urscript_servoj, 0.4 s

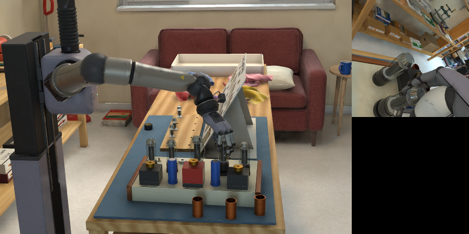R joints 125 50 41 79 -102 -64 80, 598 -372 124, 1 0 -100, 65 -76 1, 22, tips 13 22 104, 19 57 105, 5 57 104, -8 36 47. Torso joints 731. Base. Camera 669 -1846 718, -13 94 -31, 99 13 -3
servoj([2.1901, 0.8643, 0.7115, 1.3771, -1.7737, -1.1104, 1.3931])
rq_move(185)
set_thumb([0.013, 0.022, 0.104])
set_index([0.019, 0.057, 0.105])
set_middle([0.005, 0.057, 0.104])
set_ring([-0.008, 0.036, 0.047])
set_torso([0.731])
set_base([0.000, 0.000, 0.0000])

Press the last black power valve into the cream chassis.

servoj([2.1713, 0.8649, 0.7039, 1.3773, -1.7806, -1.0918, 1.4054])
rq_move(233)
set_thumb([0.015, 0.052, 0.091])
set_index([0.017, 0.041, 0.100])
set_middle([0.005, 0.043, 0.098])
set_ring([-0.008, 0.035, 0.048])
